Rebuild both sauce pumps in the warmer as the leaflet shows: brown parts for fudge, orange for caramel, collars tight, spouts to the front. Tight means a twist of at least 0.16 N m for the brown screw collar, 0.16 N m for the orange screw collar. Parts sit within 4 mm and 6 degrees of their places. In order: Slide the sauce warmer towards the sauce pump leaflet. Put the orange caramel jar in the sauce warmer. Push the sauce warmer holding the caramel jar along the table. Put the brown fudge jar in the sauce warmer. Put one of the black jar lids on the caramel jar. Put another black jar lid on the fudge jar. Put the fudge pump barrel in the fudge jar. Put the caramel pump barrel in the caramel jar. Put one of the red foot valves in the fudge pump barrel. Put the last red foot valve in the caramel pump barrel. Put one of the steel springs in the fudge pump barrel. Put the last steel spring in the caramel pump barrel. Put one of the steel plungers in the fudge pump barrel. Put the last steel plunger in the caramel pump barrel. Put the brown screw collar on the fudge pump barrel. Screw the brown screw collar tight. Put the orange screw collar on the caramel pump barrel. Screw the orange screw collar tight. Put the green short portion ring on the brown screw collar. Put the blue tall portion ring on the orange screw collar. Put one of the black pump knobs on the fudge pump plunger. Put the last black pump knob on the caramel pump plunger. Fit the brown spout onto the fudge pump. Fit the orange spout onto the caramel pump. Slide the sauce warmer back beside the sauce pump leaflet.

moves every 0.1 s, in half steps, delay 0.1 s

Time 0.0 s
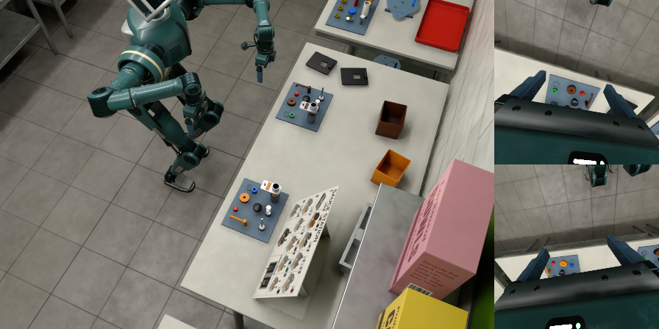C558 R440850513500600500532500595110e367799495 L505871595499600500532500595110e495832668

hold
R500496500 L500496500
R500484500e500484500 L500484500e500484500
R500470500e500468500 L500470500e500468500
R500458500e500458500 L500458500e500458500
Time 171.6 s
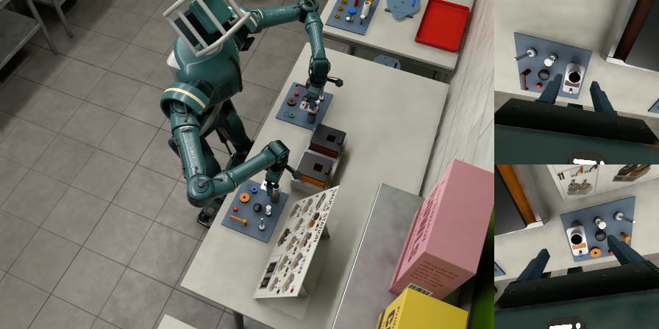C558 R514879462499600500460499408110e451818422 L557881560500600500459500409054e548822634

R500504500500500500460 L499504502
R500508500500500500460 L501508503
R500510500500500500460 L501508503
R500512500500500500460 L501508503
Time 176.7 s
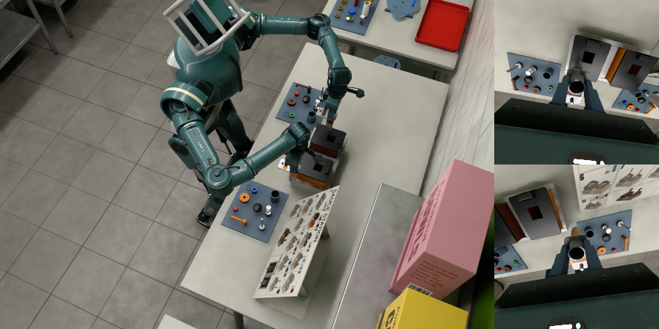C558 R533858467500600500460500408028e470810428 L570858523500600500460500408028e556813594

R520492505 L509500469
R510496503 L503500486
L502500496
hold
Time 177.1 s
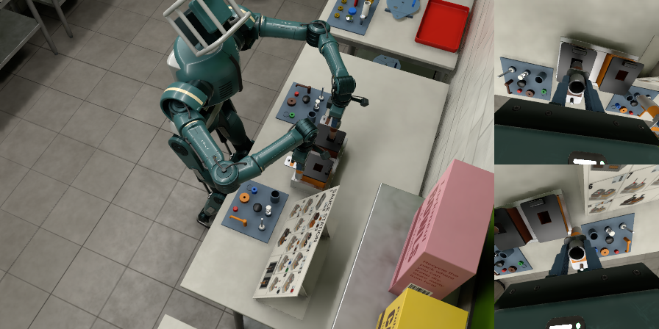C558 R536856468500600500460500408028e472810430 L572858517501600500460500408028e556812589

hold
R500498500
L498504504
L496508507
L497510505
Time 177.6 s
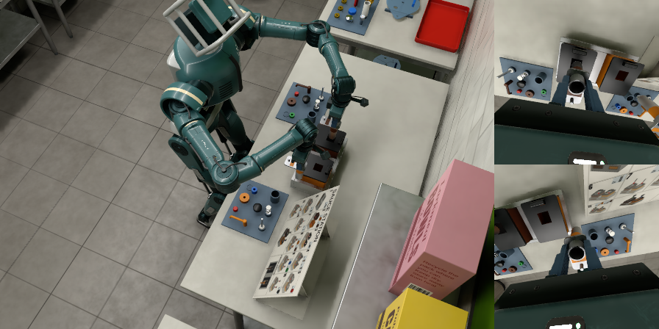C558 R536856468500600500460500408028e472809430 L572859518501600500460500408028e556813590

L501508503
L502508501
L500510500
L500510500
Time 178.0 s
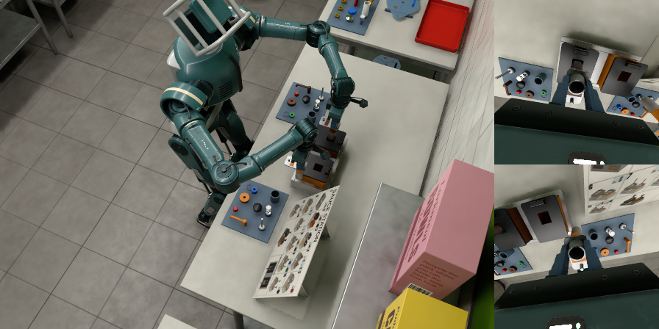C558 R536856468500600500460500408028e472809430 L572862518501600500460500408028e556814591

L500510500
L500510500
L500510500
L500510500
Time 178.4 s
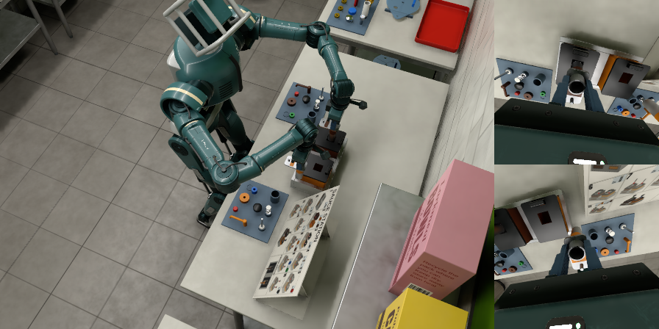C558 R536856468500600500460500408028e472809430 L572864518501600500460500408028e556815591

L500510500
L500510500
L500510500
L500510500
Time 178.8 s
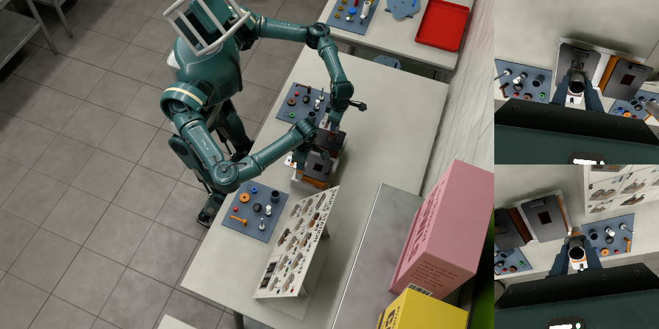C558 R536856468500600500460500408028e472809430 L572866518501600500460500408028e556816591

L500510500
L500510500
L499510502
L499510502
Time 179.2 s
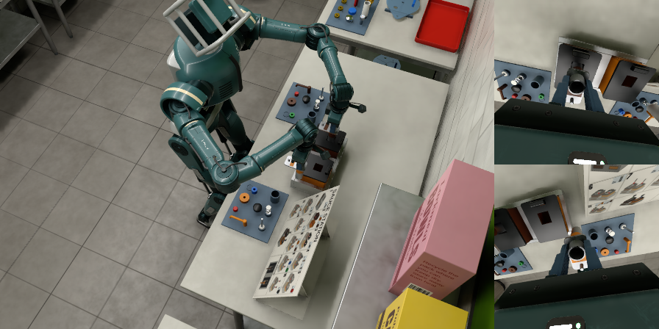C558 R536856468500600500460500408028e472809430 L572869518501600500460500408028e555817591

L499510502
L500510500
L500510500
L500510500
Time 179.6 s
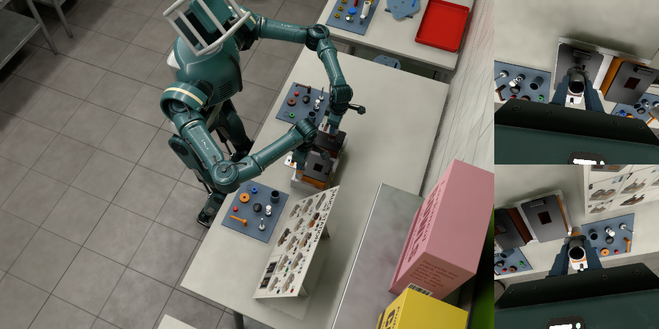C558 R536856468500600500460500408028e472809430 L572872518501600500460500408028e555819591

L500510500
L500510500
L499510502
L499510502
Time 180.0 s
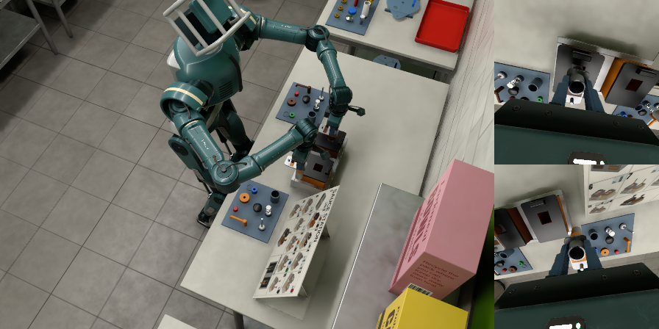C558 R536856468500600500460500408028e472809430 L572874518501600500460500408028e555820591

L500510500
L500510500
L500510500
L500510500
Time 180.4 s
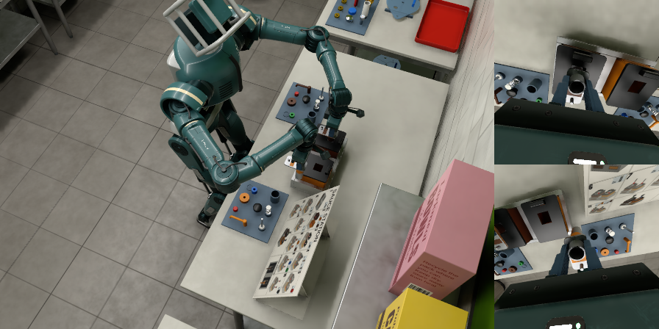C558 R536856468500600500460500408028e472809430 L572877518501600500460500408028e555821591

L500510500
L500510500
L500510500
L498510499
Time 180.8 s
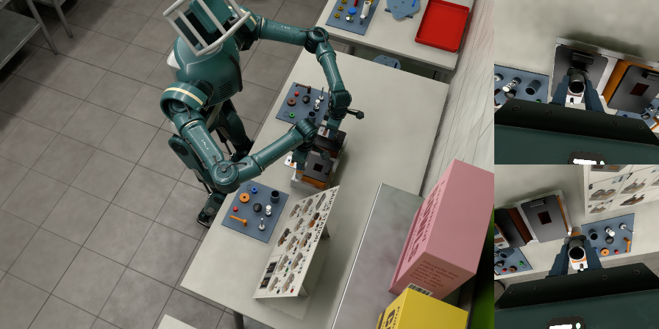C558 R536856468500600500460500408028e472809430 L572879518501600500460500408028e555823591

L498510499
L500510500
L500508500
L500508500
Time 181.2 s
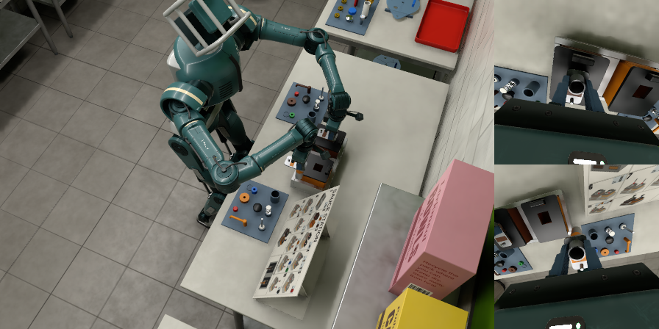C558 R536856468500600500460500408028e472809430 L572882518501600500460500408028e555824591

L500512500
L500500500
hold
hold
